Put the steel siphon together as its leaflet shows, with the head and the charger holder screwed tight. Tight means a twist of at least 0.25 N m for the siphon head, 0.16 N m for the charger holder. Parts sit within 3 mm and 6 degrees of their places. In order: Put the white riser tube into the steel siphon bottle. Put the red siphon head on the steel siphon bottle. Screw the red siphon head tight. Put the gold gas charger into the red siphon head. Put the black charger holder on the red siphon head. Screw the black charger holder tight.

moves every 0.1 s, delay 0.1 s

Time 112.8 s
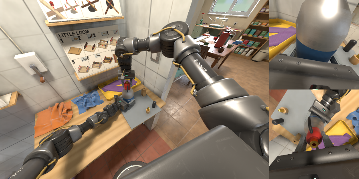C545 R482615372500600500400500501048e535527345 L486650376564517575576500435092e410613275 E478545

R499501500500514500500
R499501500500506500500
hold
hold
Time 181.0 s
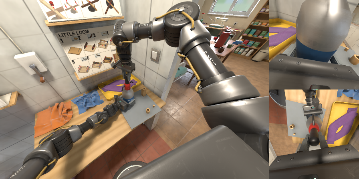C545 R482598372500600500421500561028e535515340 L486650376564517575576500435092e410613276 E478545

R500502500500520500500
R500502500499520500500e499501500
R500502500499519500500
R500502499500513500500e498496498
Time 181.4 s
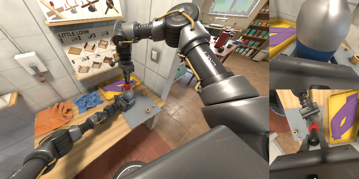C545 R482598372500600500440500580028e535515340 L486650376564517575576500435092e409613276 E478545

hold
hold
hold
hold
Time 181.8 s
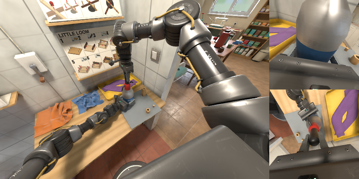C545 R482598372500600501447499585028e535514340 L486650376564517575576500435092e410613276 E478545

R500502500499507500500
R500502500500515500500
R500502500500520500500
R500502500500521500500e499502501
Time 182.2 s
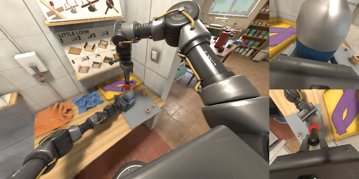C545 R482598372500600500461500592028e535515340 L486650376564517575576500435092e410613276 E478545

R500502500500521500500e498498499
R500502500500521500500
R500502499500520500500
R500502500500520500500
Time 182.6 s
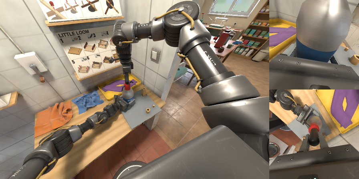C545 R482598372500600500488500599028e535515340 L486650376564517575576500435092e410613276 E478545

R500502500500521500500e499500500
R500502500499521500500
R500502499500520500500e499498499
R500502499500520500500
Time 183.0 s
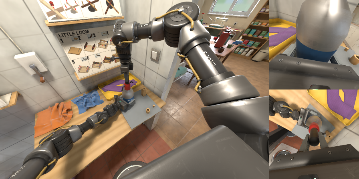C545 R482598372500600500515500599028e535515340 L486650376564517575576500435092e410613276 E478545

R500502500500521500500
R500502500499519500500e499502501
R500502500499513500500
hold
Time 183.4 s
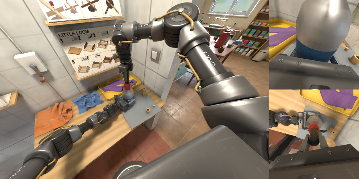C545 R482598372500600500538500592028e534515340 L486650376564517575576500435092e410613276 E478545

hold
hold
R500503500500507500500
R500503500500515500500e499499499
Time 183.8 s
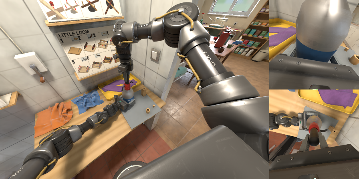C545 R482598372500600500542500591028e535515341 L486650376564517575576500435092e410613276 E478545

R500503500500520500500
R500503500500521500500e499498499
R500503500500521500500
R500503500500521500500
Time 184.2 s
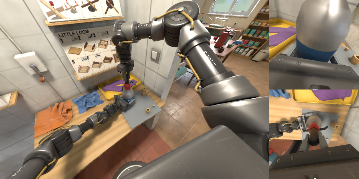C545 R482598372500600500565500576028e534514340 L486650376564517575576500435092e410613276 E478545

R500503500500521500500e499500500
R500503500499521500500
R500503500500521500500
R500503500500521500500
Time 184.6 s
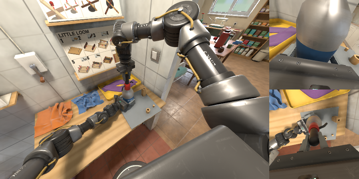C545 R482598372500600500582500558028e534514340 L486650377564517575576500435092e410613276 E478545

R501503500500521500500
R501503500500521500500e501503502
R501503500500521500500
R500503500500520500500
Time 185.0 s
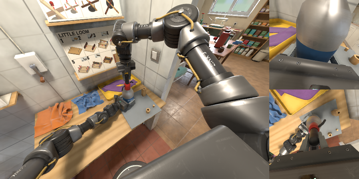C545 R483598372500600500596500530028e535516341 L486650377564517575576500435092e410613276 E478545

R500503500499514500500
hold
hold
hold
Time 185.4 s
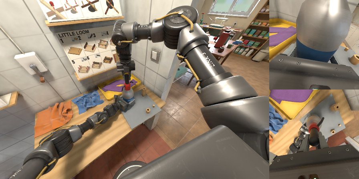C545 R482598372500600500599500517028e535517341 L486650377564517575576500435092e410613276 E478545

R501502500500499500515
R501501500
hold
R500500500
R499499500500494500500
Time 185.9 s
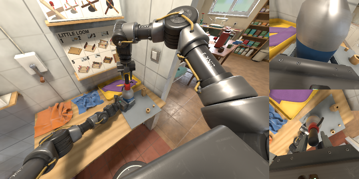C545 R483598372500600500598500518043e535517341 L486650376564517575576500435092e409613275 E478545

R499500500500486500500
R499501500500468500500
R500501500500452500500e497488494
R500500500500442500500
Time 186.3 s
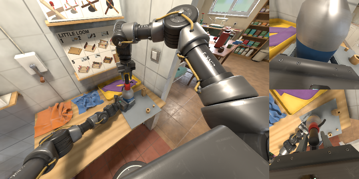C545 R483598372500600500590500544043e535516341 L486650376564517575576500435092e410613276 E478545

R500499500500439500500
R500500501500438500500
R500501501500438500500e498494497
R500501500500439500500e500499500
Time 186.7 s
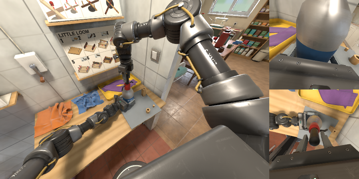C545 R482598372500600500530500595043e534511338 L486650376564517575576500435092e410613276 E478545

R500500500500439500500
R500500500500439500500e500500500
R500500500500439500500e500501500
R500500500500439500500
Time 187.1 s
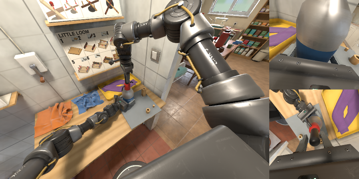C545 R482598371500600500443500582043e534511338 L486650376564517575576500435092e410613276 E478545

R500500501500439500500e500500500
R500500501501439500500e501501501
R500501501500438500500e501502501
R501501500500438500500e501501501
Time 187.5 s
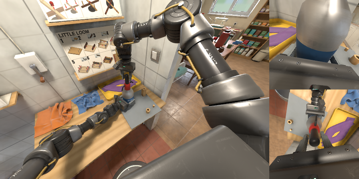C545 R483598372500600500401500515043e534510338 L486650376564517575576500435092e410613276 E478545

R500500500500438500500
R500500500500439500500e501500500
R500500500500439500500e500502501
R499500501500439500500e501502501
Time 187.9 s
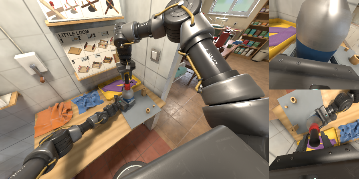C545 R483598371500600500421500439043e534511338 L486650377564517575576500435092e410613276 E478545

R500500501500439500500e500500500
R499500500500438500500e499500500
R500500500500438500500e500501500
R500500500500439500500e500501500
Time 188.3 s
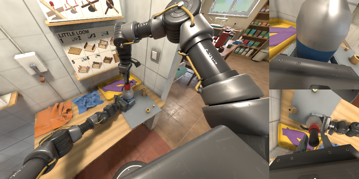C545 R482598372500600500480500402043e534511338 L486650376564517575576500435092e410613276 E478545

R500500500500441500500
R500500500500455500500e500501501
R500500500500472500500
R500501501500488500500
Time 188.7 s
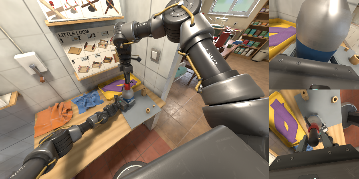C545 R483598372500600500549500413043e534511338 L486650377564517575576500435092e410613276 E478545

hold
hold
R500500500500500500495
R500500500
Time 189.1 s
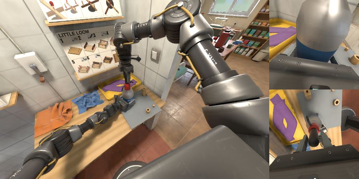C545 R483598372500600500553500415043e533511338 L486650376564517575576500435092e410613276 E478545

hold
R500500500500500500495
hold
R500500500500500500495
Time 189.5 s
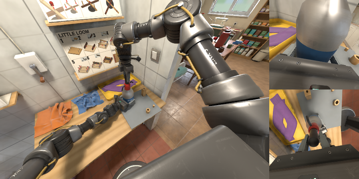C545 R483598371500600500553500415034e534511338 L486650376564517575576500435092e410613276 E478545

hold
R500500500499500500495
hold
hold
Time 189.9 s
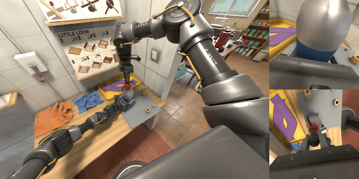C545 R482598372500600500553500415029e534511338 L486650376564517575576500435092e410613275 E478545

hold
hold
R500500499500508500500
R500501499500516500500
R501501499500521500500
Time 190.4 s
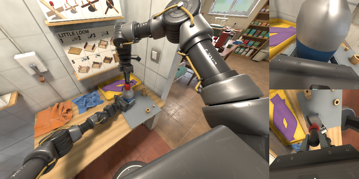C545 R482598372500600500548500412029e534511338 L486650376564517575576500435092e410613275 E478545

R501501500499522500500
R501501500499522500500
R500501500499522500500
R500502500500522500500
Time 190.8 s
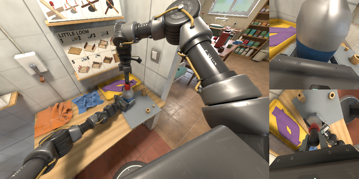C545 R482598372500600500524500403029e534513339 L486650376564517575576500435092e410613276 E478545

R500502500500522500500
R501502500500522500500
R501503500500520500500
R501503500500514500500
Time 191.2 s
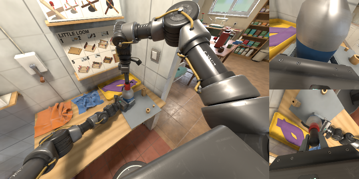C545 R482598372500600500493500400029e535515340 L486650376564517575576500435092e410613276 E478545

hold
hold
hold
R500503500500508500500
